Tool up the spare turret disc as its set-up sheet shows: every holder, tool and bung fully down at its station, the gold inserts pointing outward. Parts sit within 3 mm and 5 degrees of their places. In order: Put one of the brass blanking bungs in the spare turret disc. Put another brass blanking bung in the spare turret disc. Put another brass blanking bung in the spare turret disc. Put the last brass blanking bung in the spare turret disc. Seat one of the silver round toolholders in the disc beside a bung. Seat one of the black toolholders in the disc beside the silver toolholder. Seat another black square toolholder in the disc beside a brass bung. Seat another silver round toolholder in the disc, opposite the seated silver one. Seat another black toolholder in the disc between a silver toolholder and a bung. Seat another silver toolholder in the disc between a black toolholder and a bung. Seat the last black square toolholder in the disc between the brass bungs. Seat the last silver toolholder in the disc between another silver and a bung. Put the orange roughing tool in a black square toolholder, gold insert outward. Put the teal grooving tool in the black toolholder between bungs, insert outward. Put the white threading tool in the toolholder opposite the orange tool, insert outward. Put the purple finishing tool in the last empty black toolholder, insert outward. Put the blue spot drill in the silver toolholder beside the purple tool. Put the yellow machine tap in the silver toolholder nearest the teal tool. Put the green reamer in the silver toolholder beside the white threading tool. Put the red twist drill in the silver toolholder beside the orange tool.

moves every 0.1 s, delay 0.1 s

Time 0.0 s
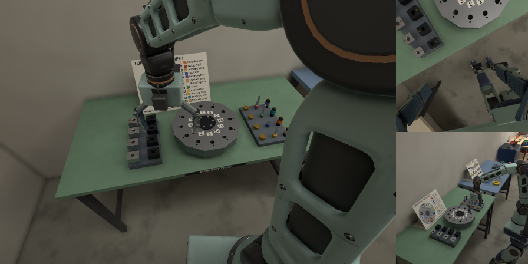C549 R479603337500600500600500497138e524499270

hold
B504500500
B515500500
B529500500
B542500500
B551501500
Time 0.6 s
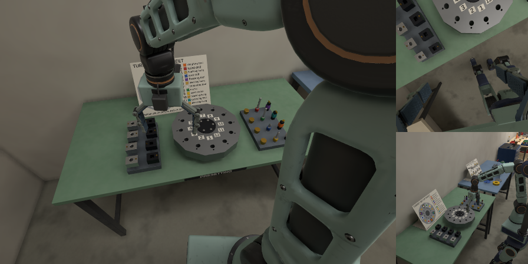C549 R479603337500600500600500497138e524499268

B558501500
B560501500
B557500500
B552500500
B543500500
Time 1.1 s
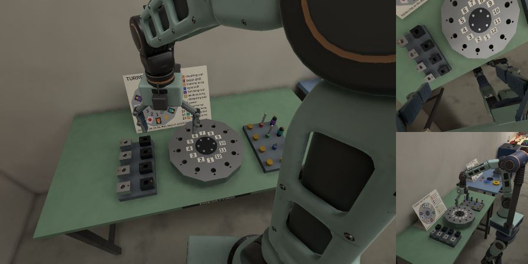C549 R479603337500600499600500497138e524499266

B531500500
B517500500
hold
hold
hold
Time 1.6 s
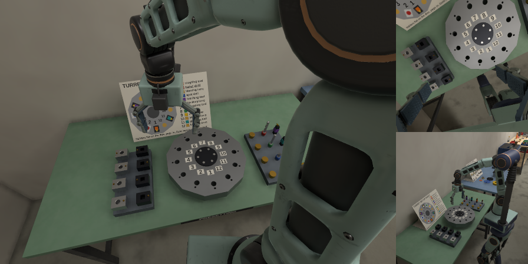C549 R479603337500600499600500497138e524499270

hold
hold
hold
R505501503500500500460
R511503507500500500460
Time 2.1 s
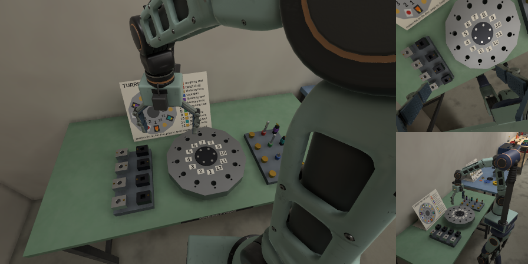C549 R479603337500600500600500497138e524499270

R521508514500500500460
R531512520500500500460
R539516525500500500460
R544520528500500500460
R546524529500500500460
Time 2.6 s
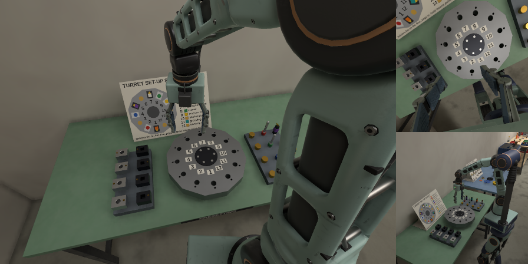C549 R495609347500600499600500497079e525500274

R546526530501500500471
R545528529
R545531528
R546534529
R546534529
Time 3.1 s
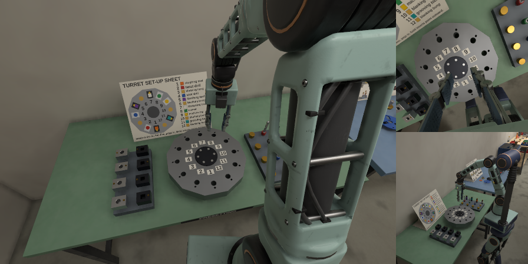C549 R520625363499600499600501497043e527505289

R545535529
R545536529
R545536529
R545536529
R546536529
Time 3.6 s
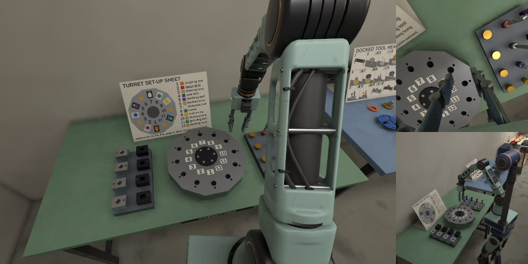C549 R546645379499600499600501497043e535518310

R544534528
R538532525
R531530521
R521522515
R512513509
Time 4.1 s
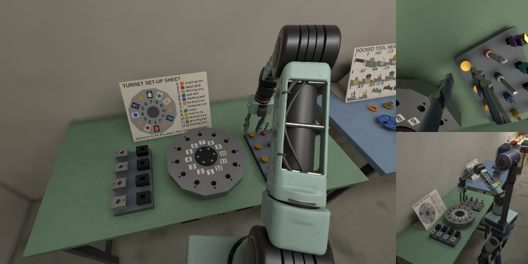C549 R567663392499600499600501497043e547537326

R505505504501500499500
hold
hold
hold
hold
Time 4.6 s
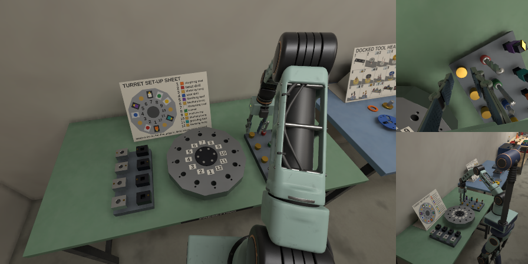C549 R569666394500600499600500497043e549541328

R499508501
R499515501
R499516501
R500512500
R500507500
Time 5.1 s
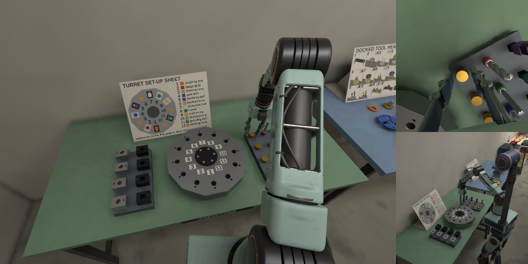C549 R569671394500600499600500497043e549544330

hold
hold
R500500500500500500474
hold
hold
hold
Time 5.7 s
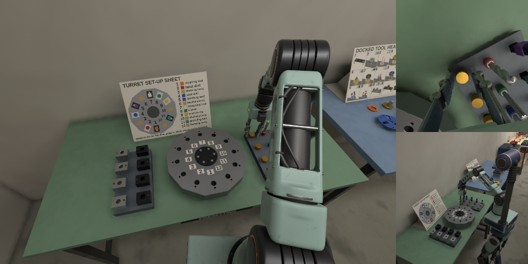C549 R569672394500600499600500497036e550545331

hold
hold
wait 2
R500495499
R500489499
R500478500
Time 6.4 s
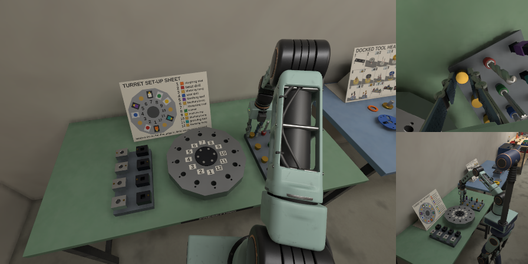C549 R569672394500600499600500497028e550544330

R499469500
R493464499
R485465497
R471467495
R458469493
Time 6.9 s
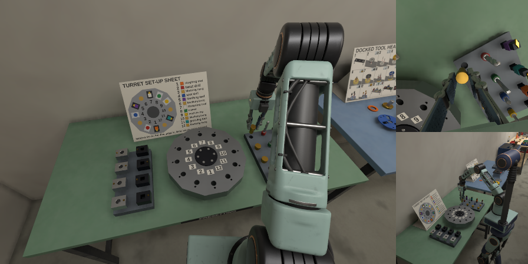C549 R565656394500600500600500497028e547535325

R446476490
R441483489
R438489489
R438493489
R439498489
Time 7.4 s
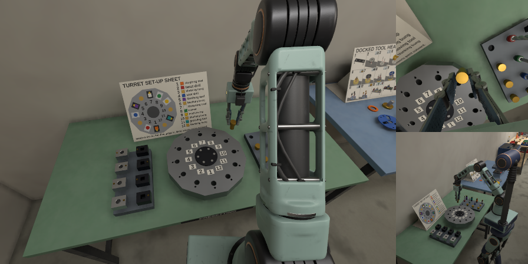C549 R537644389500600500600500497028e532524316

R439501490
R438505489
R440507489
R447509491
R457509493
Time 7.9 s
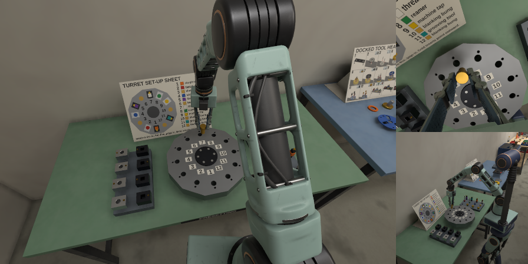C549 R503646382501600499600499497028e516523313

R471509495
R483507497
R491504498
hold
hold
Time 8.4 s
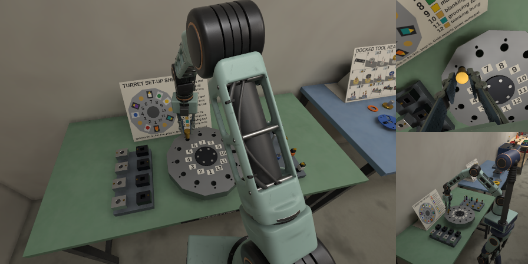C549 R488650380500600499600499497028e509526314

hold
R501503500
R501508500
R501510500
R500510500
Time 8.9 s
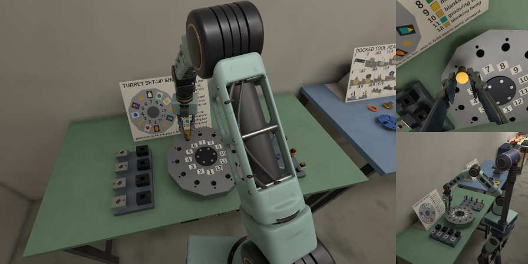C549 R488652380500600499600500497028e509527314

R500513500
R501517500501500500500
R500516500
R500511500
hold
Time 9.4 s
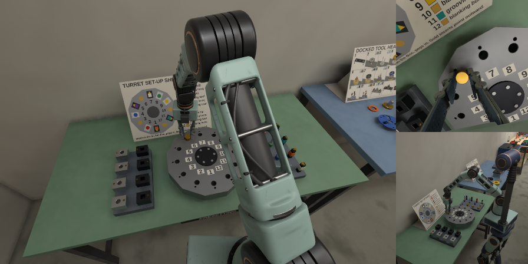C549 R488660380500600500600500497028e508531317

R500501500
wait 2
R500501500500500500512
hold
R500500500
hold
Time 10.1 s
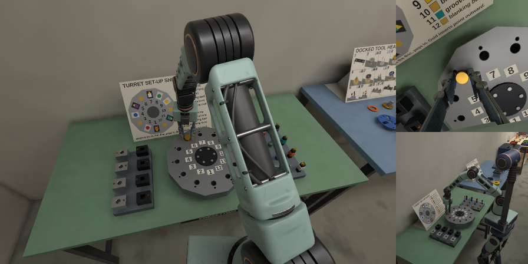C549 R488661380500600500600500497035e508532318

R500498500
R500498500
R500497500
R500495500
R501488500
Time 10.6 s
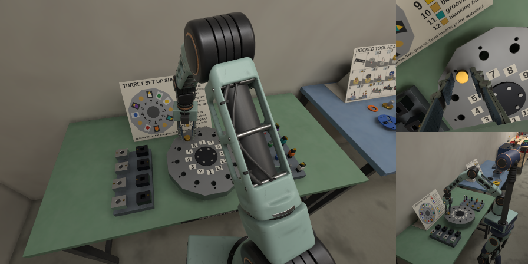C549 R488660380500600500600500497040e508531317

R502481500500500500503
R506480499
R513483499
R526485499
R537488499
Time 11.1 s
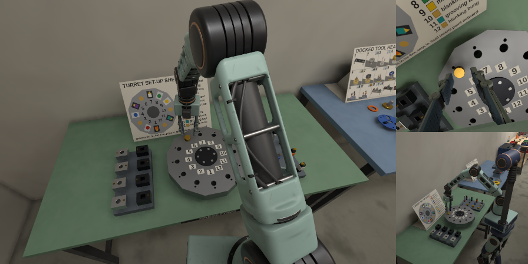C549 R491651380500600500600500497043e511526314

R546491498
R552494498
R555497497
R555500497
R555503497
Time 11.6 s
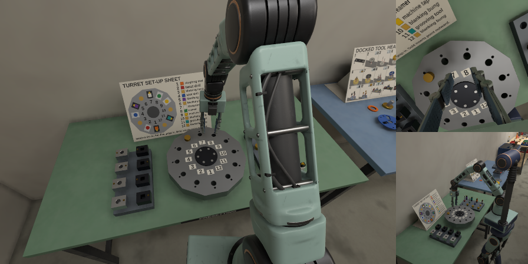C549 R517647378499600500600501497043e524520311

R556506498
R556510498
R554513497
R554517497
R554521497
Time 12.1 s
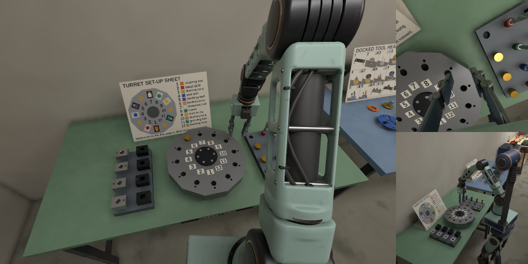C549 R547651377499600500600501497043e538521313

R548525498e521517513
R540527499e518518514
R526522499e515515511
R516514499
R507506499500500499500
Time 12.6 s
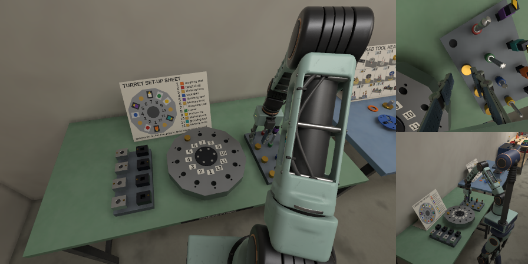C549 R570664376499600499600501497043e551529320

hold
hold
R500500500
hold
R500505500
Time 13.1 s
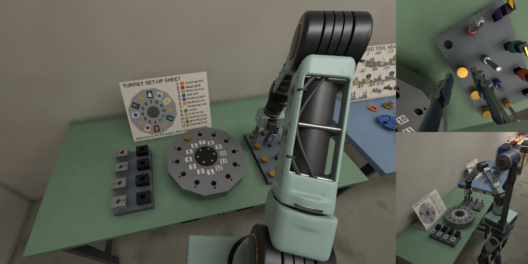C549 R572665376500600499600500497043e551530321

R500512500
R501516501
R501515501
R500510500
hold
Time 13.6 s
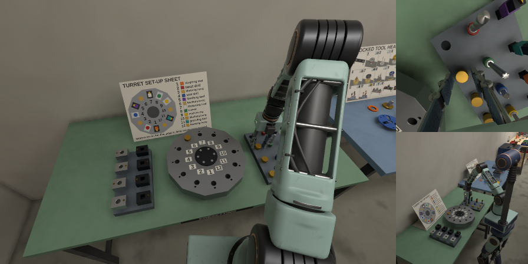C549 R572672376500600499600500497043e552534323

hold
R500499500500500500474
hold
R500500500
hold
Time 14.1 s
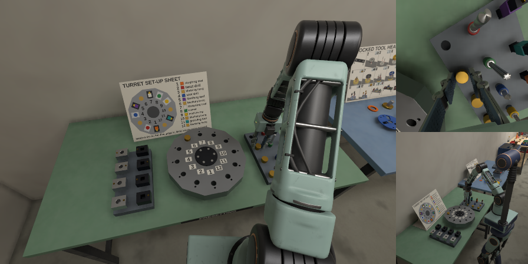C549 R573672376500600499600500497028e553535324

hold
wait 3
R500496500
R500490500
R500479500
R499469499
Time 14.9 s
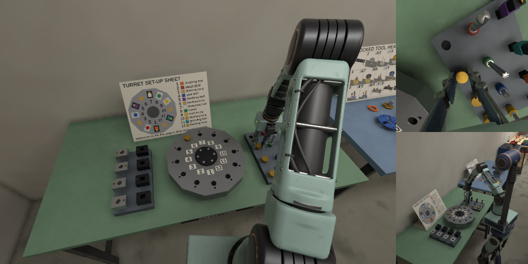C549 R572670376500600499600500497028e552533323

R495464497
R488463495
R477466491
R467471486
R457481482
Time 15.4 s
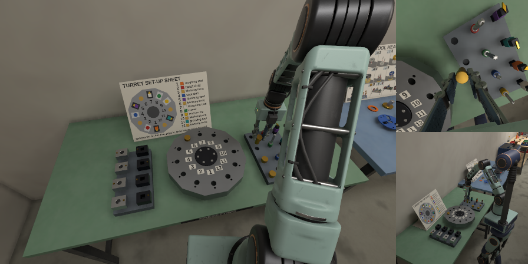C549 R567652373500600500600500497028e547521313

R453491480
R458500482
R465506485
R476510490
R486510494
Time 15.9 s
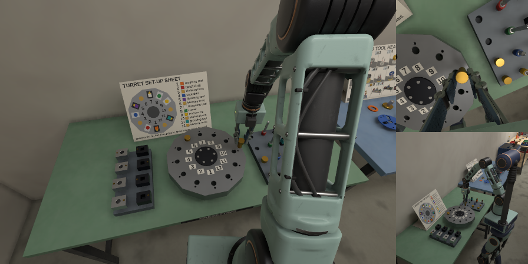C549 R544648364500600500600500497028e536514305

R494506497
R498502499
hold
hold
R500501500
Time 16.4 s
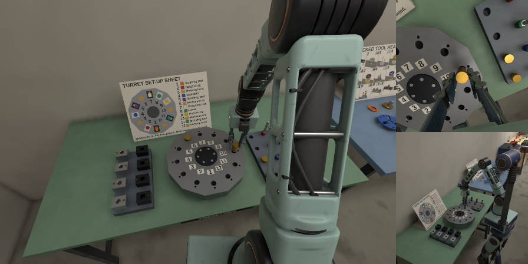C549 R541651362500600499600500497028e534514306

R500503500
R500506500
R500509500
R500514500
R500518500
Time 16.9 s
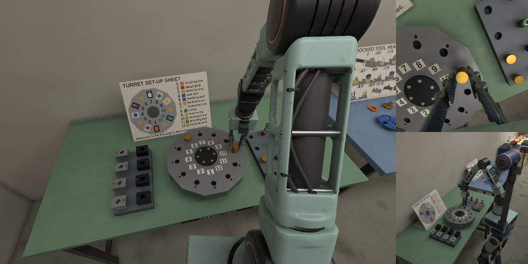C549 R541655362500600499600500497028e535516307

R500516500
R500510500
R500505500501501500500
hold
hold
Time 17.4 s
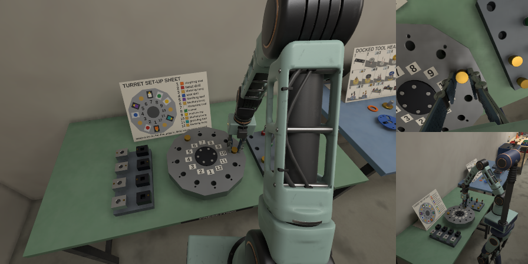C549 R541661362500600500600500496028e535519312

R500501500500500500512
hold
R500500500
hold
R500498500
